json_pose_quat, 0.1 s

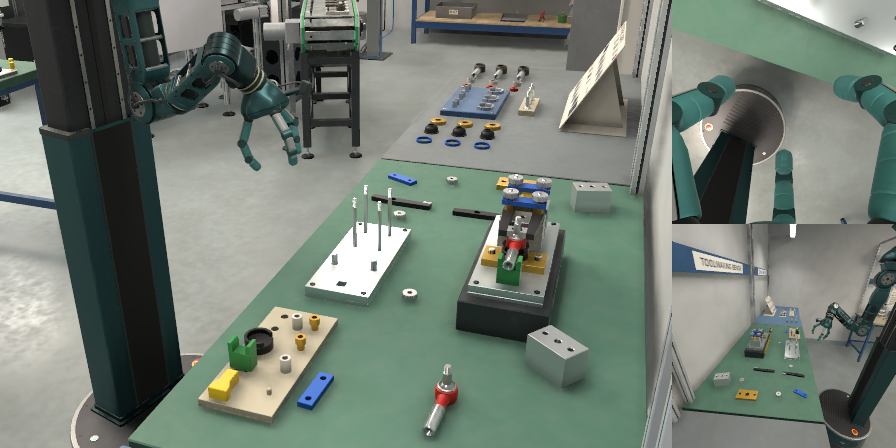R 388 61 189, 29 5 -95, 7 -100 -4, 93, tips 0 -54 153, 48 27 152, -47 27 153. Base. Camera 1287 -1020 699, -52 74 -43, 82 57 -2
{"arm": {"position": [0.388, 0.061, 0.189], "rotation": [0.023, -0.988, -0.031, -0.149], "gripper": 0.093, "thumb": [0.000, -0.054, 0.153], "index": [0.048, 0.027, 0.152], "middle": [-0.047, 0.027, 0.153]}, "base": [0.000, 0.000, 0.000]}

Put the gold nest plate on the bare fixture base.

{"arm": {"position": [0.393, 0.061, 0.187], "rotation": [0.023, -0.989, -0.031, -0.145], "thumb": [0.000, -0.055, 0.153], "index": [0.048, 0.028, 0.152], "middle": [-0.048, 0.027, 0.153]}, "base": [0.019, 0.000, 0.031]}
